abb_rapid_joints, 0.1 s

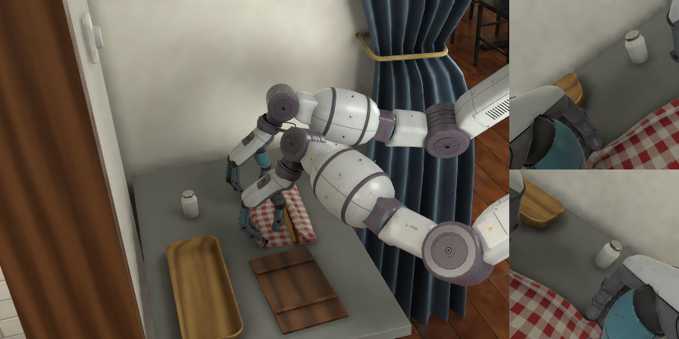R joints 55 16 -11 74 26 -77 -9, 874 -259 892, -6 -2 -100, 96 27 -6, 27, tips 22 34 153, 30 82 155, 6 82 155. L joints 66 6 -53 75 12 -88 62, 825 -72 890, -6 -2 -100, -96 -28 6, 27, tips 22 -34 153, 30 -82 155, 6 -81 155. Torso joints 525. Base. Camera 653 1311 1912, 11 -85 -52, -99 -8 -9
T_ROB_R: MoveAbsJ [55.1,16.4,-11.4,73.8,26.2,-76.7,-8.9], vmax, fine, tool0;
T_ROB_R: g_MoveTo 27.4;
T_ROB_R: Set_thumb [21.5,34.0,153.1];
T_ROB_R: Set_index [29.9,81.6,154.6];
T_ROB_R: Set_middle [5.8,81.9,154.7];
T_ROB_L: MoveAbsJ [65.9,6.2,-52.7,75.1,11.8,-88.0,62.2], vmax, fine, tool0;
T_ROB_L: g_MoveTo 26.9;
T_ROB_L: Set_thumb [21.6,-34.4,153.4];
T_ROB_L: Set_index [29.8,-82.0,154.7];
T_ROB_L: Set_middle [5.8,-81.4,154.7];
Set_torso [525.5];
Set_base [0.0,0.0,0.0];

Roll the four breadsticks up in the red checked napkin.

T_ROB_R: MoveAbsJ [53.6,17.1,-11.1,76.6,26.6,-78.9,-8.3], vmax, fine, tool0;
T_ROB_R: g_MoveTo 27.0;
T_ROB_R: Set_thumb [21.4,34.1,153.0];
T_ROB_R: Set_index [29.9,81.7,154.4];
T_ROB_R: Set_middle [5.8,82.4,154.4];
T_ROB_L: MoveAbsJ [65.3,6.8,-53.5,77.5,12.4,-89.8,63.2], vmax, fine, tool0;
T_ROB_L: g_MoveTo 26.8;
T_ROB_L: Set_thumb [21.6,-34.3,153.8];
T_ROB_L: Set_index [29.7,-81.8,154.7];
T_ROB_L: Set_middle [5.9,-81.2,154.8];
